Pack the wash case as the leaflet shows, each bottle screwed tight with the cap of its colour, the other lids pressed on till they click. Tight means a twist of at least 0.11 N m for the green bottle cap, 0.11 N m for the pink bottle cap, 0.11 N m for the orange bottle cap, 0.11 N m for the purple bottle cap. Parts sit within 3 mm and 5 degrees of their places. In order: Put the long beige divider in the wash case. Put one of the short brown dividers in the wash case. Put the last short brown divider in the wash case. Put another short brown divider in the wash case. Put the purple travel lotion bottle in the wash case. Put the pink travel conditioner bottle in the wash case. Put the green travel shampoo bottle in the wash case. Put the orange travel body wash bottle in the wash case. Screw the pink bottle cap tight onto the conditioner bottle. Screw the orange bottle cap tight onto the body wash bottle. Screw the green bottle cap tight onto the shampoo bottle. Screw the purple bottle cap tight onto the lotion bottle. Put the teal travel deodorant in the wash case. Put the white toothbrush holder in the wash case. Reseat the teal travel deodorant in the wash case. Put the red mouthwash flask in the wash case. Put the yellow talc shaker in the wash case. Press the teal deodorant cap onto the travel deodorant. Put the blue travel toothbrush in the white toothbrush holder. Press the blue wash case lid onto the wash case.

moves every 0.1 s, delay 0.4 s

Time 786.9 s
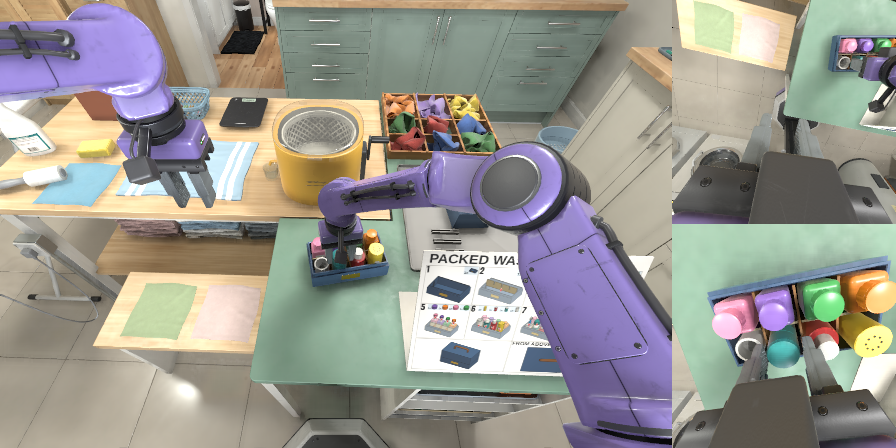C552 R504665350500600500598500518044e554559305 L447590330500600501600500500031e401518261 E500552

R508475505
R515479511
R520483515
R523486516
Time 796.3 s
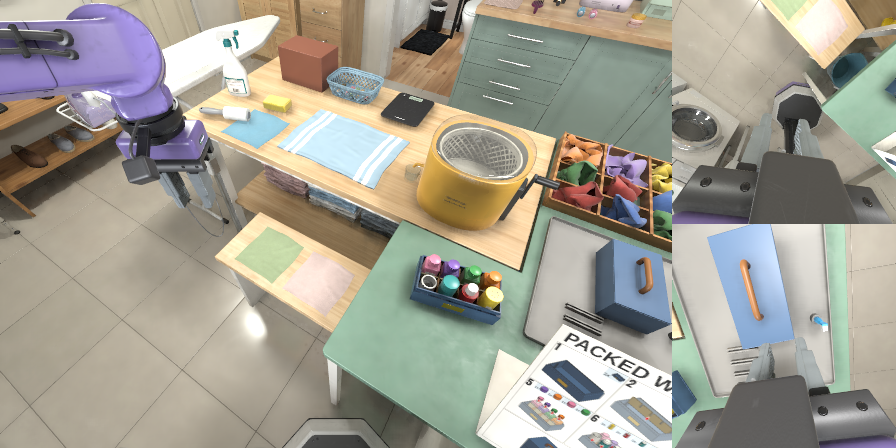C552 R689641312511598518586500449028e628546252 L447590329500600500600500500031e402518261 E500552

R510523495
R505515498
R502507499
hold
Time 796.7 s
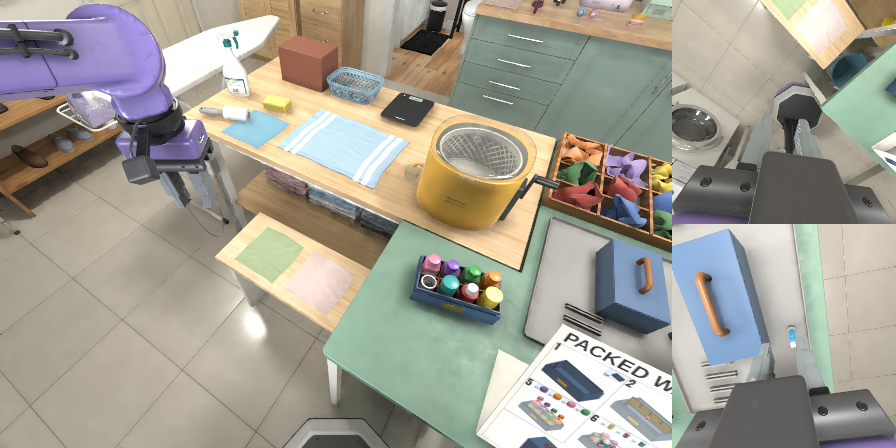C552 R701649307512597520585500447028e632559251 L447590329500600500600500500031e401518261 E500552

hold
hold
hold
hold
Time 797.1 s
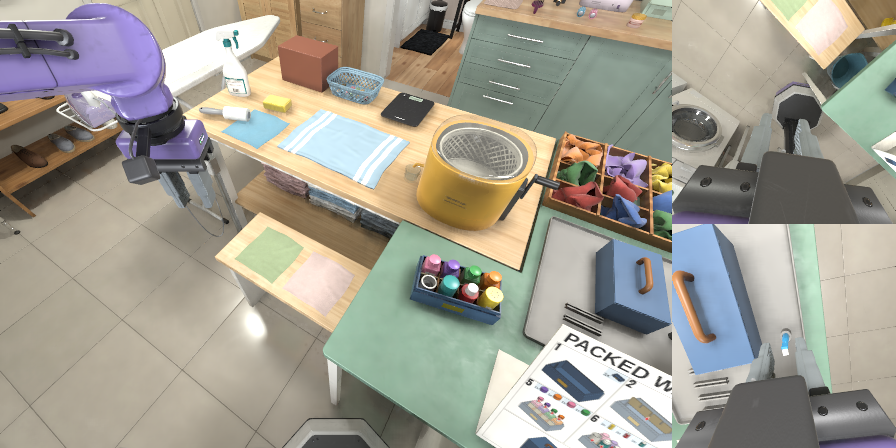C552 R703654306513597520585500447028e633566252 L447590329500600500600500500031e401518261 E500552

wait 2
R499500500
R499502500
R500504500
R500506500
R499507500
R499507500
R499507500
R500507499
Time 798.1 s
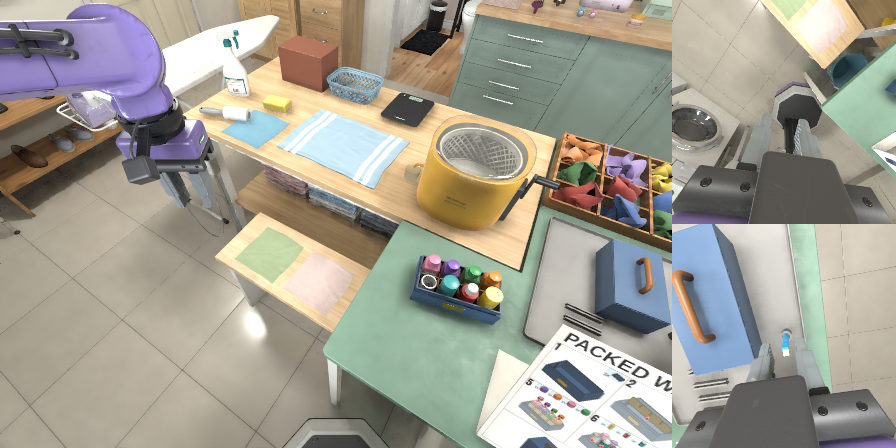C552 R703655306513597520585500447028e633566252 L447590329500600500600500500031e402518261 E500552

R500507499
R500507499
R500507500
R500507500
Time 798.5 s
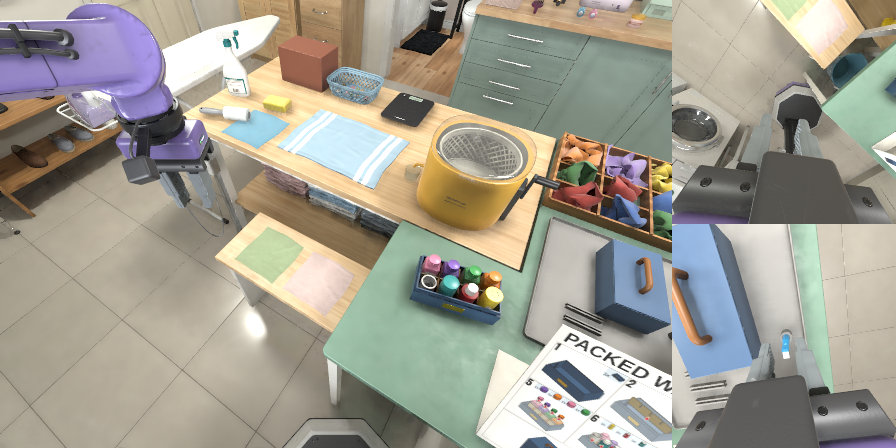C552 R703658306513597520585500447028e633567252 L447590329500600500600500500031e402518261 E500552

R500507500
R499507500
R499507501
R499508501
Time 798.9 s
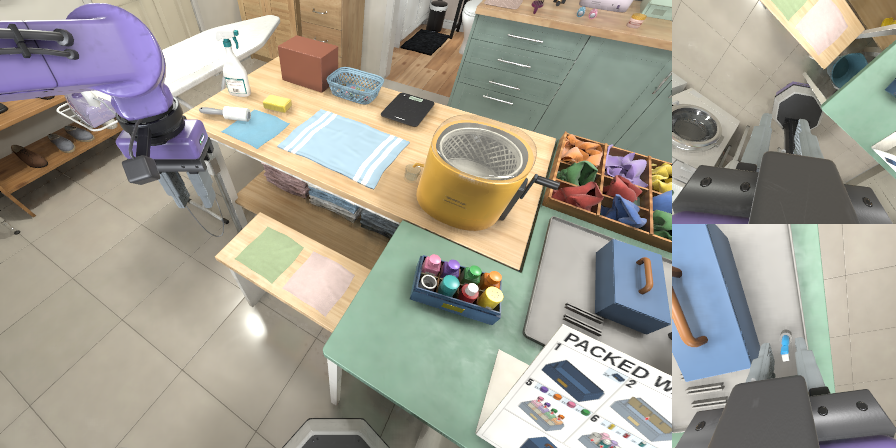C552 R703660306513597520585500447028e633569253 L447590329500600500600500500031e402518261 E500552

R500508500
R500508499
R500507499
R500507500
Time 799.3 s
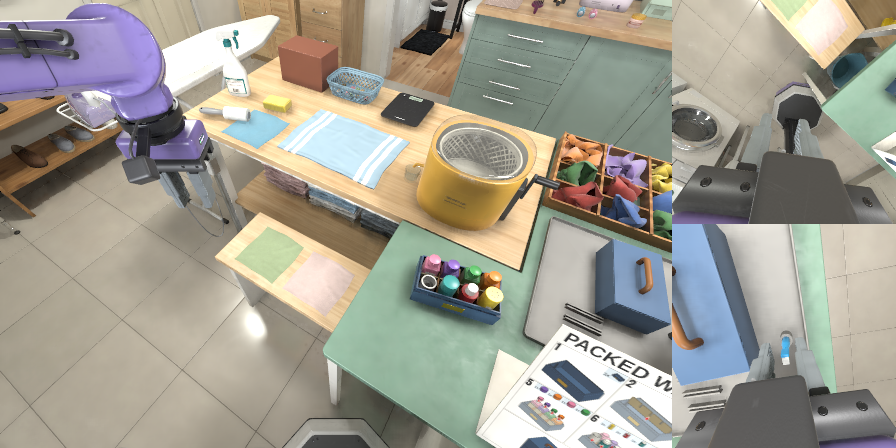C552 R703663306513597520585500447028e633570254 L447590329500600500600500500031e402518261 E500552

R500506500
R500504501
hold
hold
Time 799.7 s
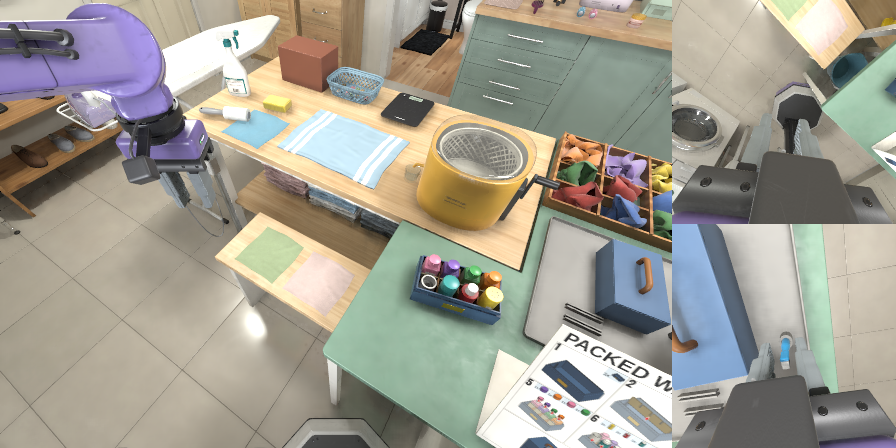C552 R703665306513597520585500447028e633572255 L447590329500600500600500500031e402518261 E500552

hold
R500500500500500500472
hold
hold
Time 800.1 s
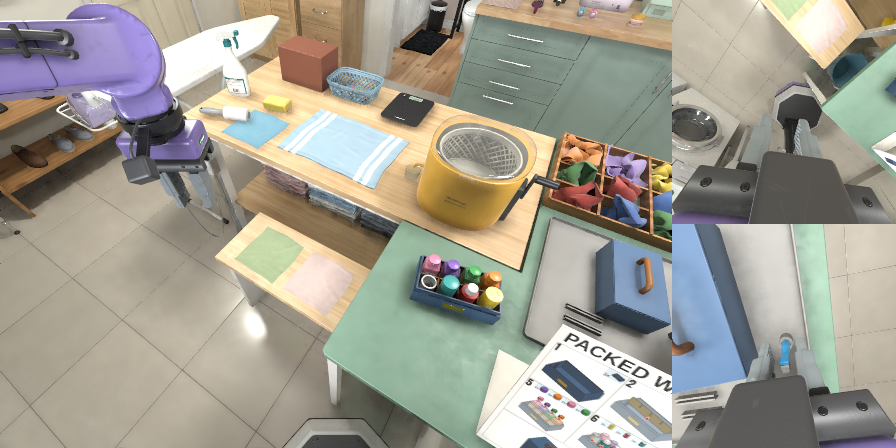C552 R703667306513597520585500447028e632574256 L447590329500600500600500500031e402518261 E500552

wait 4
R500498500
R500497500
R500495500
R500494500
R500492500
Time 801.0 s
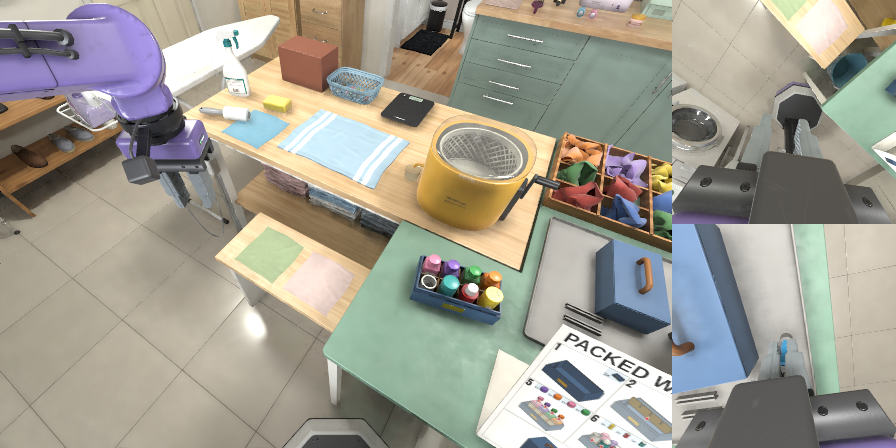C552 R703667306513597520585500447009e632574257 L447590329500600500600500500031e402518261 E500552

R500492500
R499492500
R499493500
R499493500
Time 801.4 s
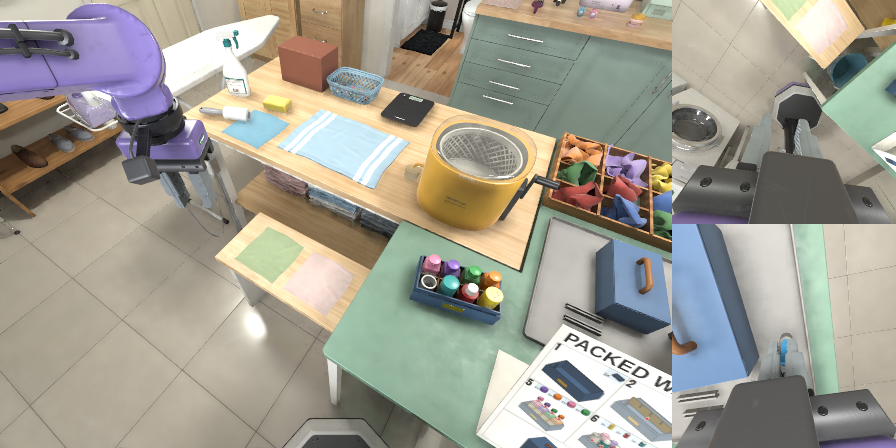C552 R703665306513597520585500447009e633573256 L447590329500600500600500500031e402518261 E500552

R500492500
R500492500
R499492500
R499493500
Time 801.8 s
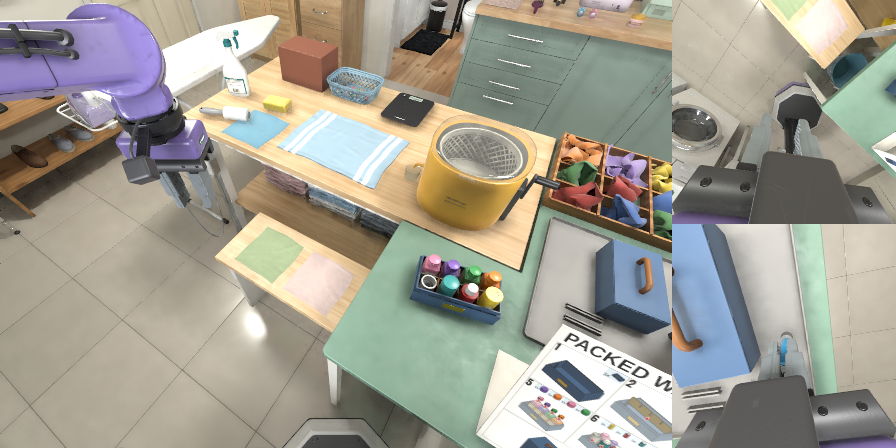C552 R703663306513597520585500447009e633571255 L447590329500600500600500500031e402518261 E500552

R500493500
R501492500
R501493500
R500494500
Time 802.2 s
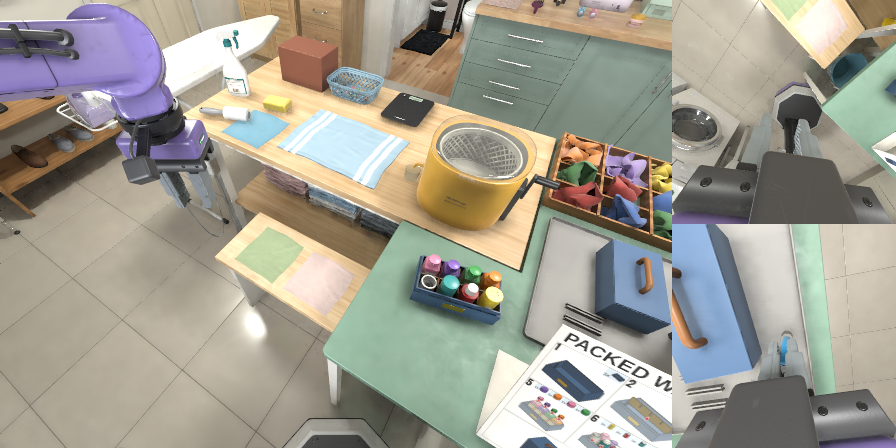C552 R703660306513597520585500447009e633569254 L447590329500600500600500500031e402518261 E500552

hold
hold
hold
R500499500
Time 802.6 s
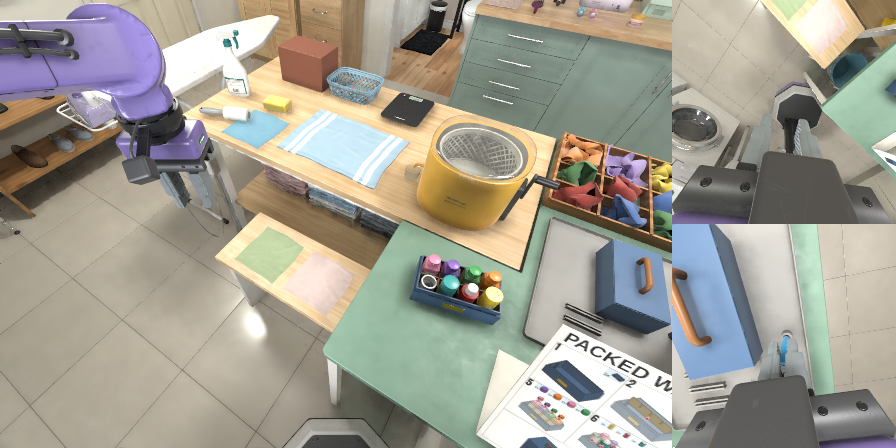C552 R703658306513597520585500447009e633568253 L447590329500600500600500500031e402518261 E500552

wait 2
R500494500e501499495
R500488500
R499480500
R498474500
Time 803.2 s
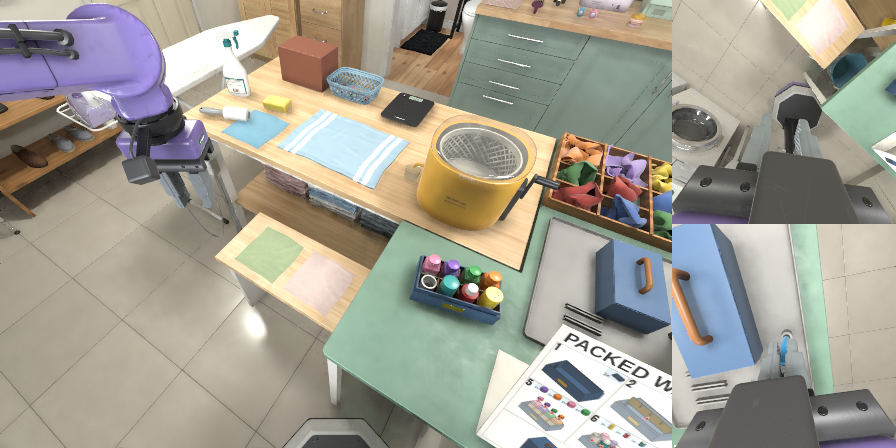C552 R703657306513597520585500447009e633567252 L447590329500600500600500500031e402518261 E500552

R495470501
R491471502
R483475505500499501500
R476481507e491466503
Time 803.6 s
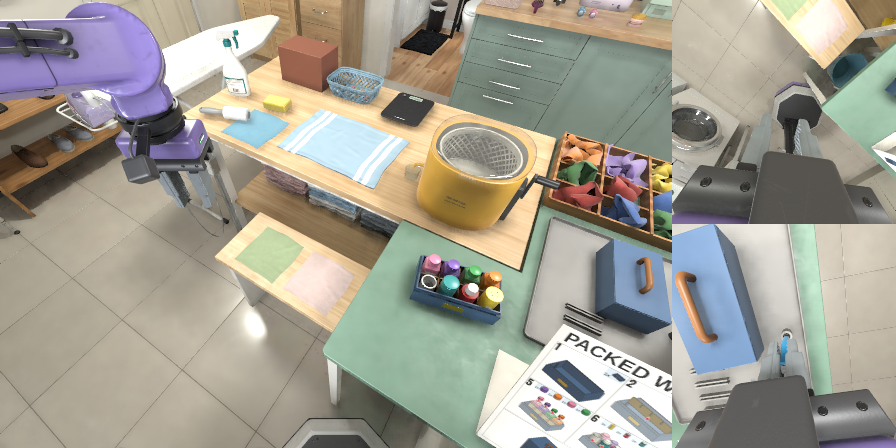C552 R703652306513597520585500447009e633565251 L447590329500600500600500500031e401518261 E500552

R470487509499498500500e487463509
R465491510499498500500e482462515
R462493511e481465516
R461493511e481469513
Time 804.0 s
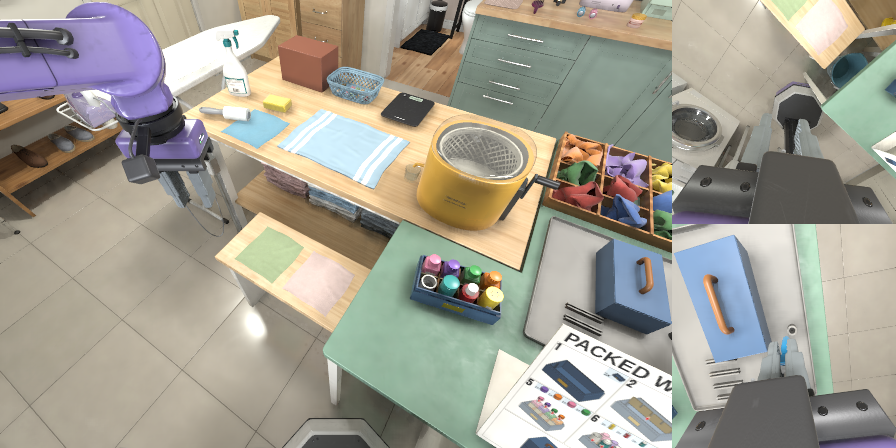C552 R699643308513597521585500447009e632556249 L447590329500600500600500500031e402518261 E500552

R461493512500499501500
R461495512500498501500
R461495512
R462495512500498500500
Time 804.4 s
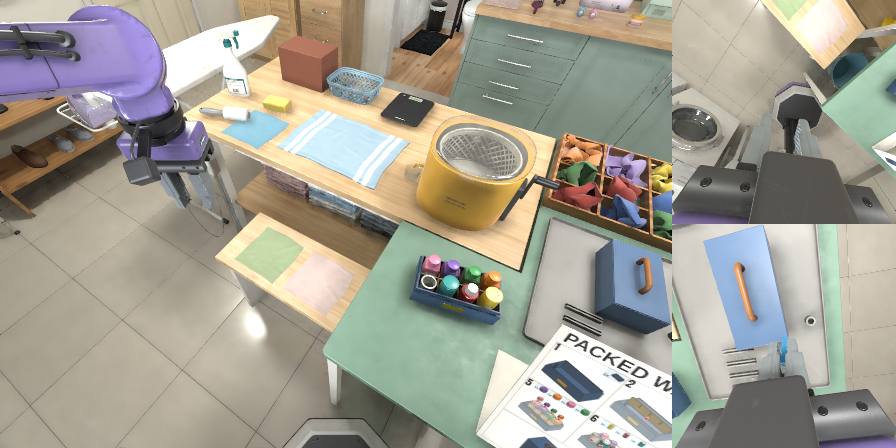C552 R687640311513597520586499449009e627544253 L447590329500600500600500500031e402518261 E500552

R462494513500498500500
R461494512
R461494512500498501500
R461495512
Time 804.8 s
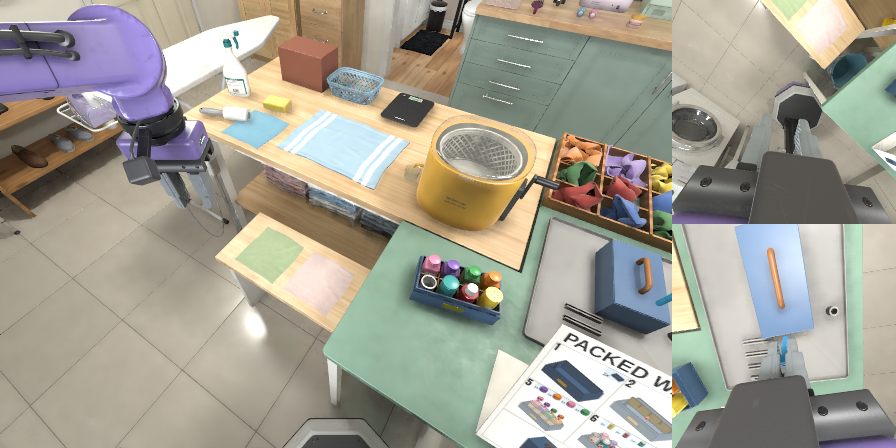C552 R674638316512597520587500450009e621535256 L447590329500600500600500500031e401518261 E500552

R461495512500498501500
R461496512
R462496512500498500500
R463497513500498500500
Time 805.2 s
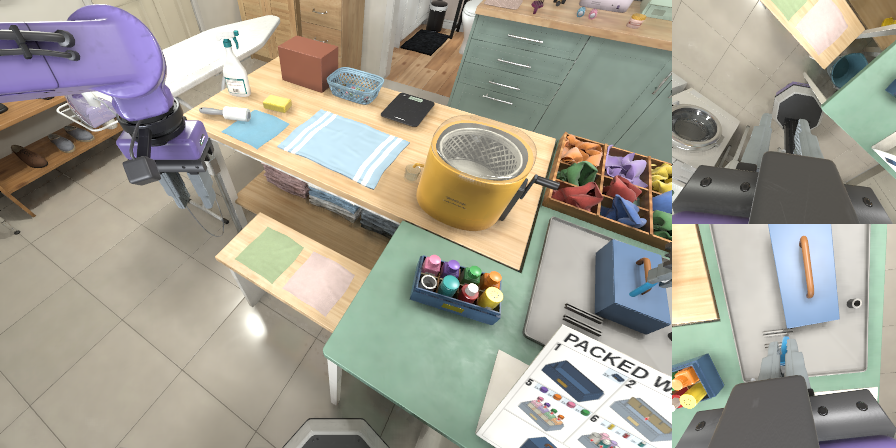C552 R661636320512597521588500452009e615529259 L447590329500600500600500500031e402518261 E500552

R463498513500498500500
R463498514500498500500
R462499514500498500500
R461499515500498500500
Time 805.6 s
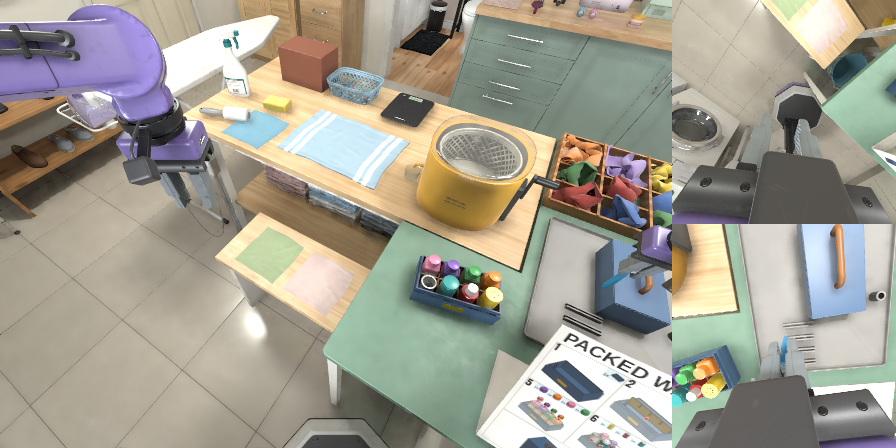C552 R647635324511597521589500454009e608524262 L447590329500600500600500500031e402518261 E500552

R461500514500498501500
R462500514500498501500
R463500514500498501500 L500500500
R462500515500498500500
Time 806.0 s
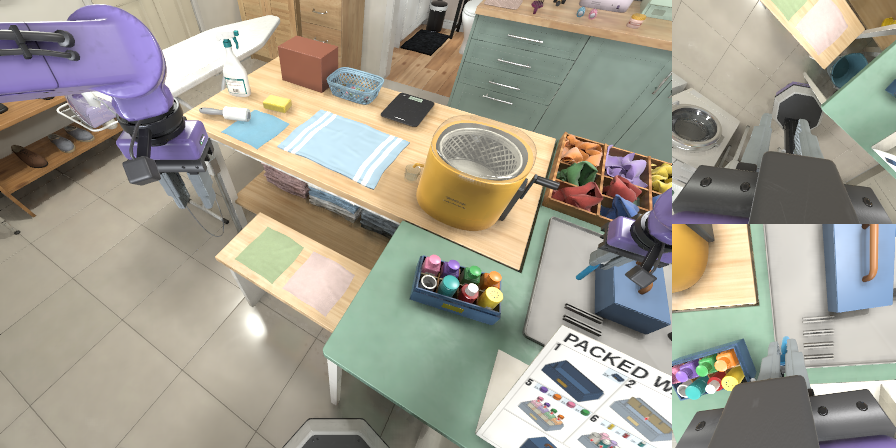C552 R635634329511597521590499456009e601520267 L447590329500600500600500500031e402518261 E500552

R462500515500498500500
R462500515500498500500
R462500515500497500500
R463500514
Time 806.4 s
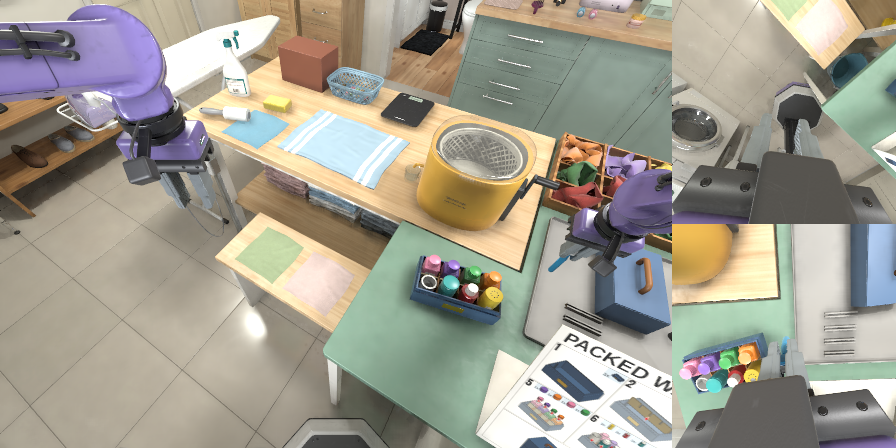C552 R622634334510597521591500458009e594519271 L447590329500600500600500500031e402518261 E500552

R463501514500498500500
R463500513500498501500
R462501512500498501500
R462501510501498501500
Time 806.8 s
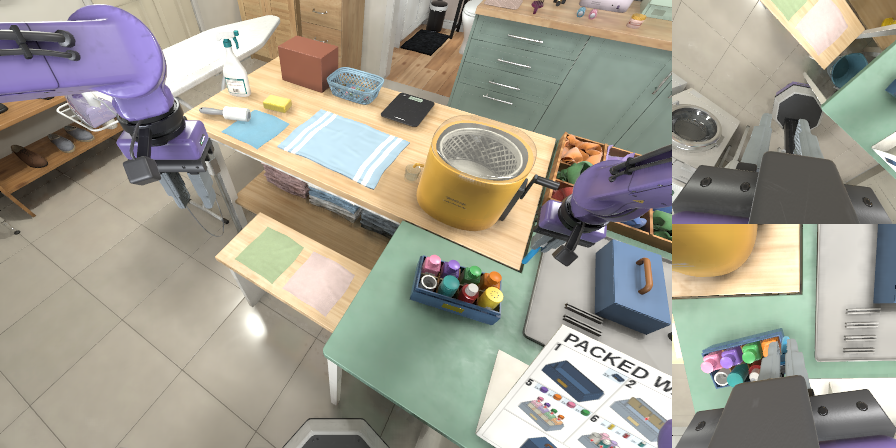C552 R609635339510597521592499460009e585518275 L447590329500600500600500500031e402518261 E500552

R462502505501498500500
R462502499
R462503494500498500500
R461503490
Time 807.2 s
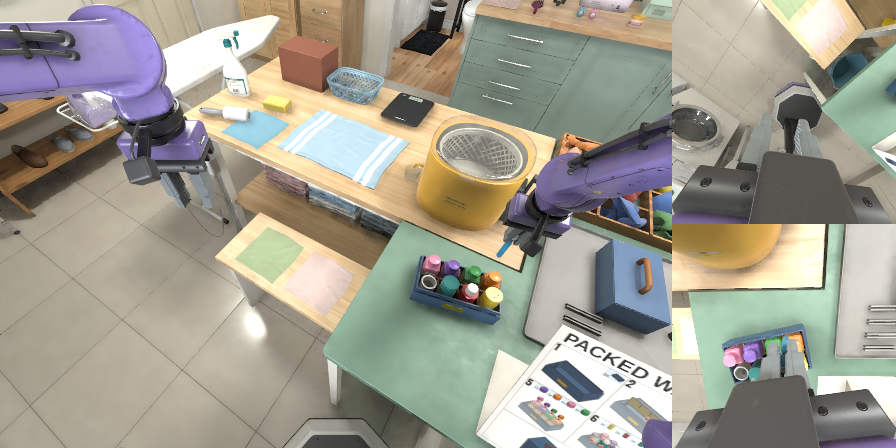C552 R596635344509597522593500462009e577518279 L447590329500600500600500500031e402518261 E500552

R461504487
R462504485500499500500
R463505486
R464507486e481499497
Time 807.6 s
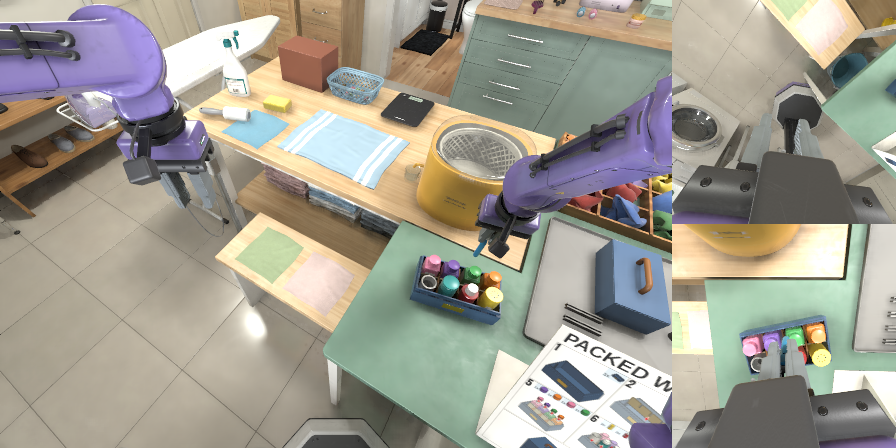C552 R583636343509597522593500464009e569517280 L447590329500600500600500500031e402518261 E500552

R468512488499499500500e483503501
R473516490e485506505
R481522493500499501500e486511510
R487525495e490513513
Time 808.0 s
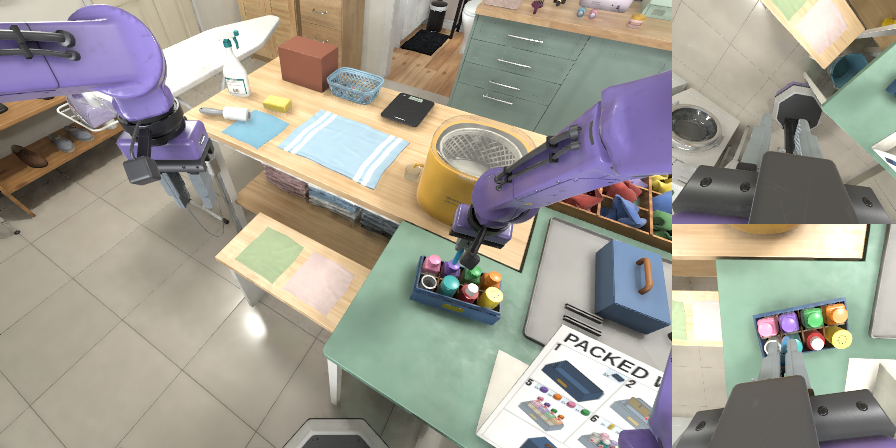C552 R569637339509597523594500465009e559516278 L447590329500600500600500500031e402518261 E500552

R493524498
R497519499
R499511500
R500505500
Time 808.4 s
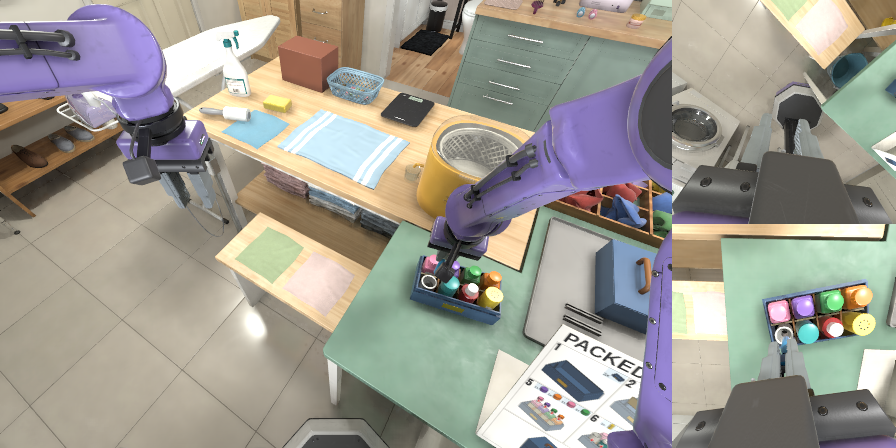C552 R560643336508597522594500466009e553517280 L447590329500600500600500500031e402518261 E500552

hold
hold
hold
hold
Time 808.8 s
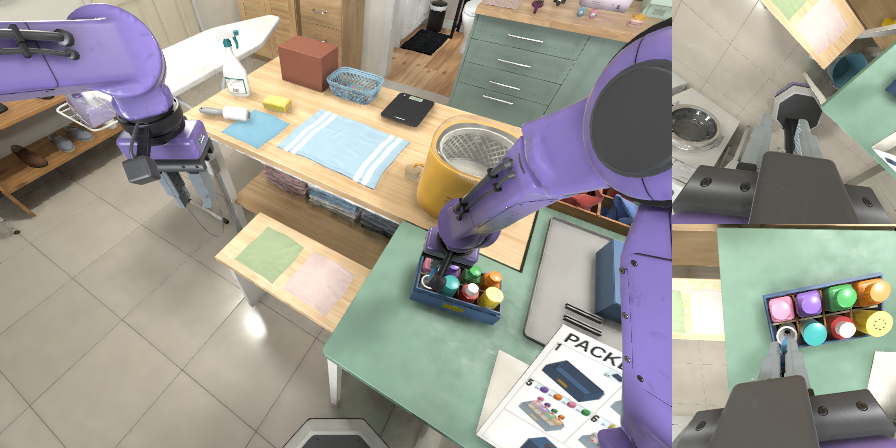C552 R559649335508597522594500466009e552521284 L447590329500600500600500500031e402518261 E500552

R501501500
R501502500
R501503500
R501504500
R501505500
R501505500
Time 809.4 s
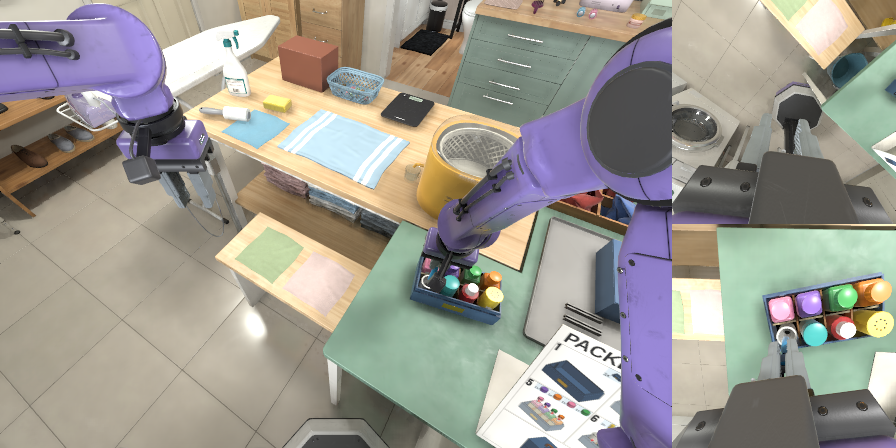C552 R559649335508597523594500466009e552522284 L447590329500600500600500500031e402518261 E500552

R501505500
R501505500
R501506500
R500506500
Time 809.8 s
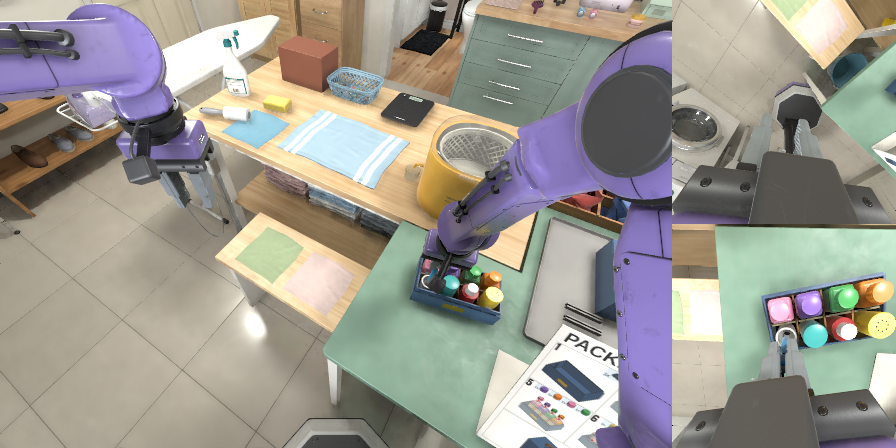C552 R560651335508597523594500466009e552523285 L447590329500600500600500500031e402518261 E500552

R500506500
R499506500
R500506500
R500505500
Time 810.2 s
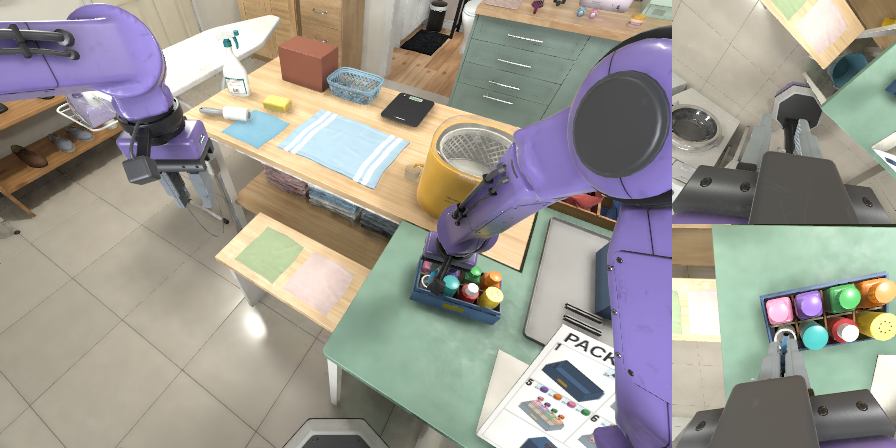C552 R560653335508597522594500466009e552524286 L447590329500600500600500500031e402518261 E500552

R500505500
R500505500
R500506499
R500506499
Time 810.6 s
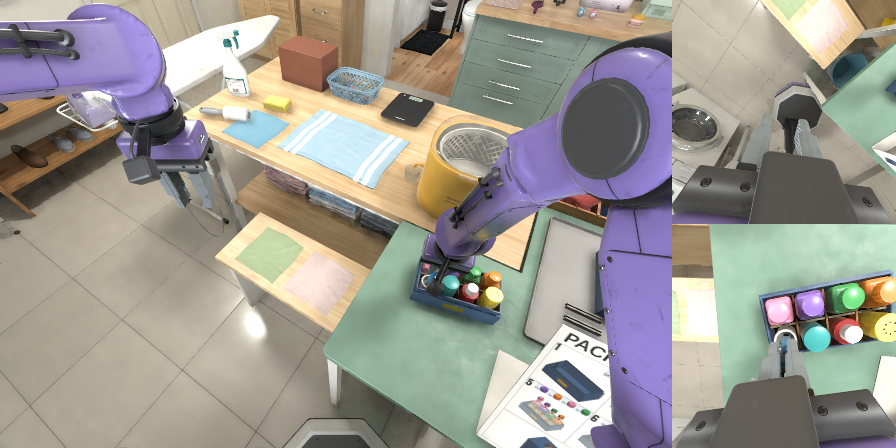C552 R560655335508597522594500466009e552526288 L447590329500600500600500500031e402518261 E500552

R500506500
R500506500
R500506500
R500505500
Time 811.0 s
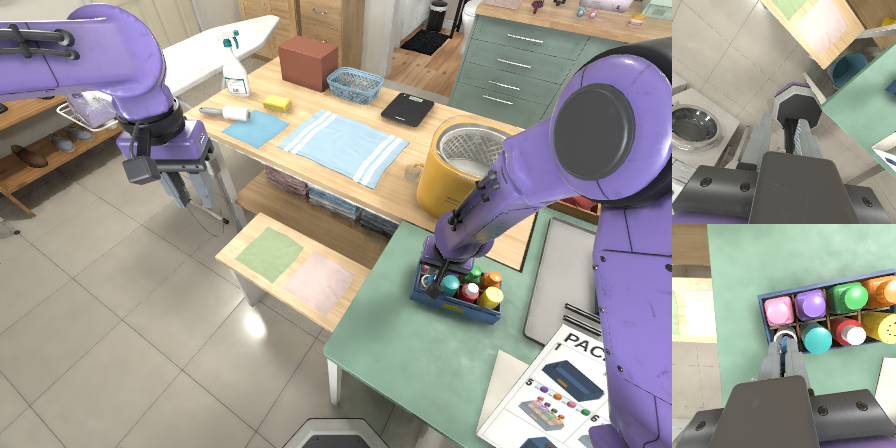C552 R560657335508597523594500466009e551527289 L447590329500600500600500500031e402518261 E500552

R500505501
R500505501
R500505500
R500505500
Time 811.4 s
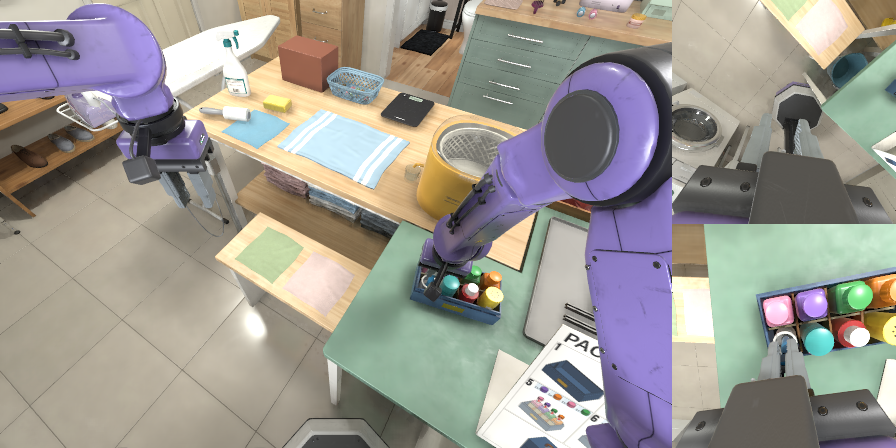C552 R560659335508597522594500466009e551528290 L447590329500600500600500500031e402518261 E500552

R500505500
R501505500
R501506500
R500506499
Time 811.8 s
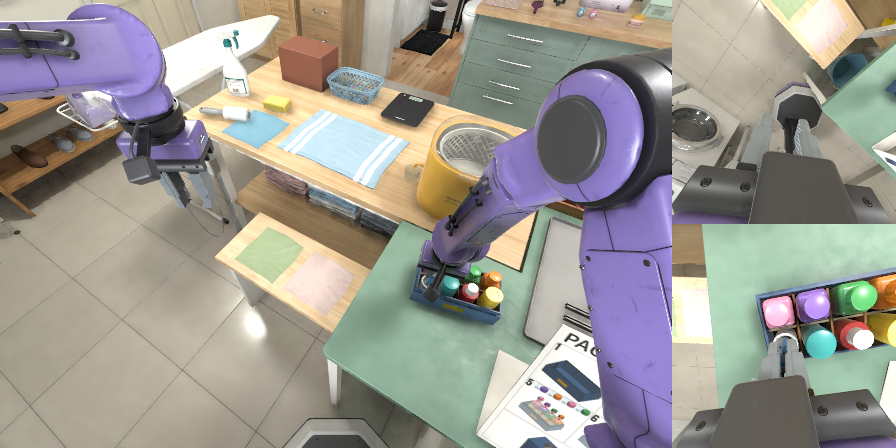C552 R560661336508597523594500466009e551530291 L447590329500600500600500500031e402518261 E500552

R500506499
R500505499
R500505500
R500505500
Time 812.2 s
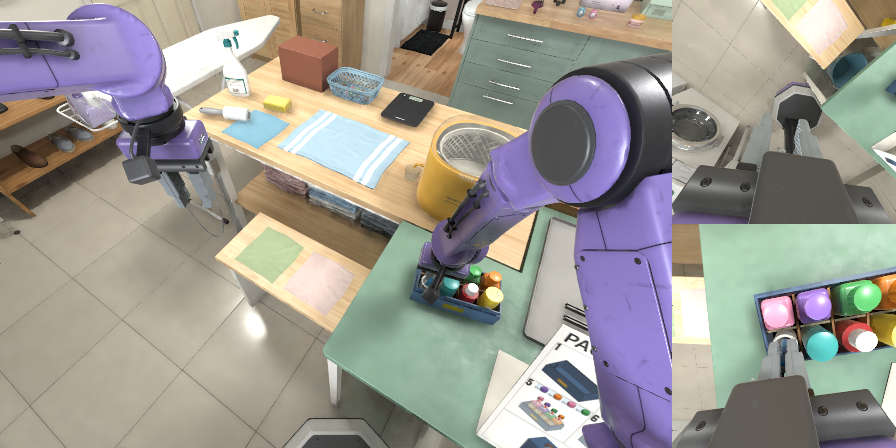C552 R560663336508597523594500466009e551531292 L447590329500600500600500500031e402518261 E500552

R500506500
R500506500
R500505500
R500500500
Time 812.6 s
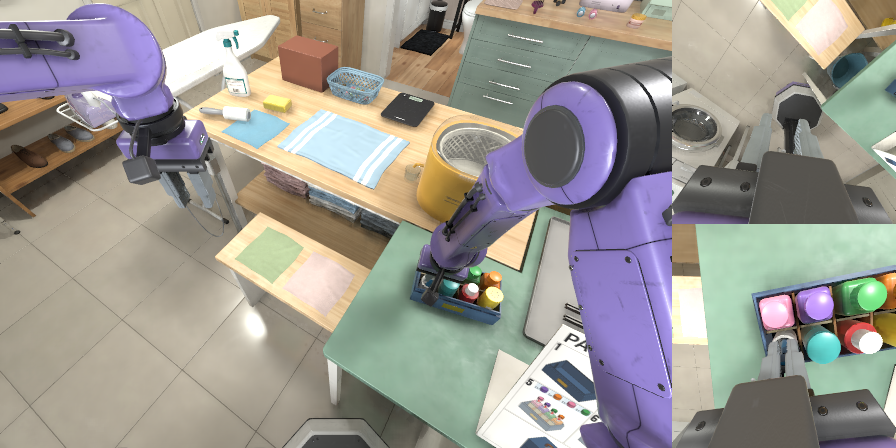C552 R560665335508597523594500466009e551533293 L447590329500600500600500500031e402518261 E500552

hold
hold
R500500501
hold
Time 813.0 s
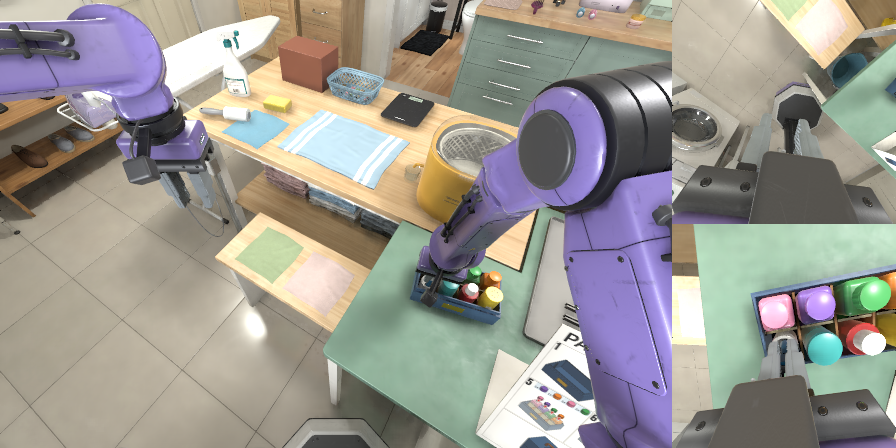C552 R560666336508597523594500466009e551534294 L447590330500600500600500500031e402518261 E500552

hold
hold
hold
hold
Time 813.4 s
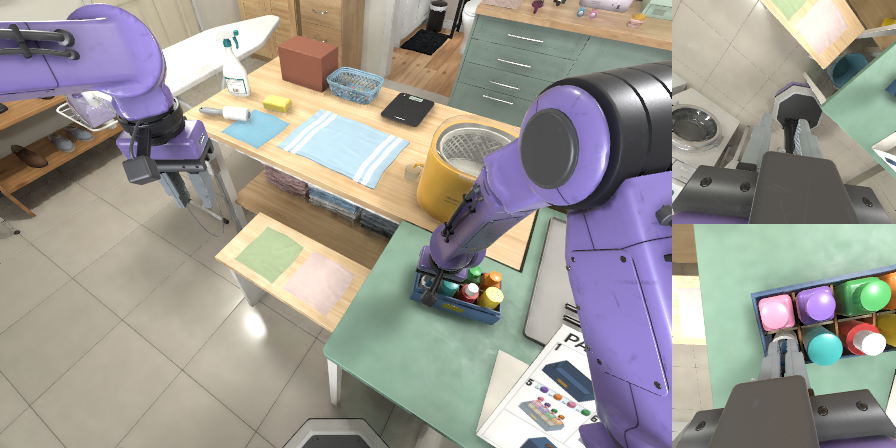C552 R560666336508597522594500466009e551534294 L447590329500600500600500500031e402518261 E500552

R500501500
hold
R500502500
R500503500
hold
R500504500
hold
R501505500
R501506500
R500500501
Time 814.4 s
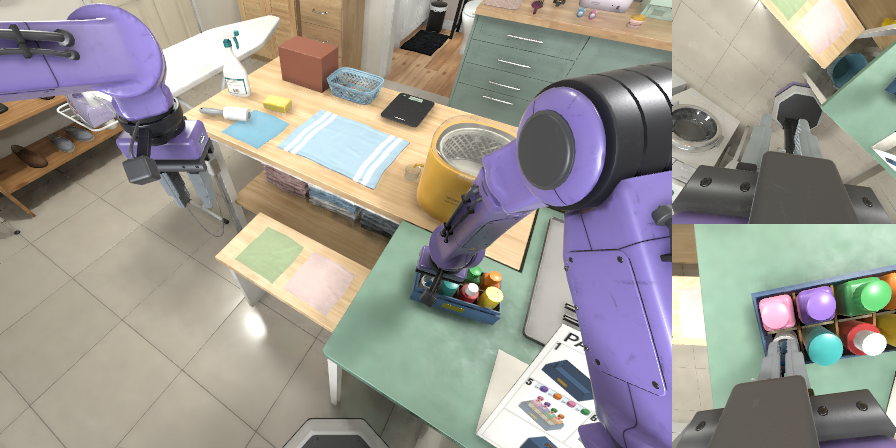C552 R560666336508597523594500466009e551534294 L447590330500600500600500500031e402518261 E500552

R500500500
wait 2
R500501500
hold
R500501500500500500514
R501501500500500500509
